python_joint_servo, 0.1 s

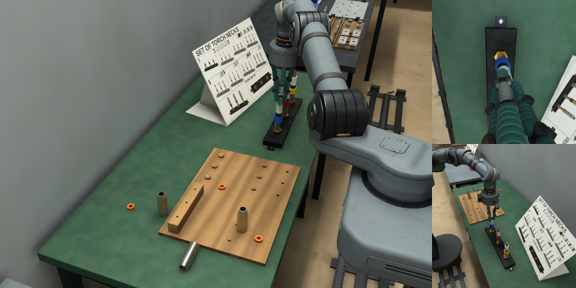R joints 16 49 67 40 -26 87 136, 428 -507 160, 0 0 -100, 72 70 0, 18. Torso joints 871. Base. Camera 168 782 892, 29 -76 -58, -93 -36 0
arm.servo_j([0.283, 0.848, 1.168, 0.696, -0.446, 1.519, 2.366])
arm.gripper.move(0.018)
torso.move(0.871)
base.move(0.000, 0.000, 0.000)

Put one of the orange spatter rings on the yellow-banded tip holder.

arm.servo_j([0.297, 0.829, 1.110, 0.714, -0.466, 1.570, 2.338])
arm.gripper.move(0.035)
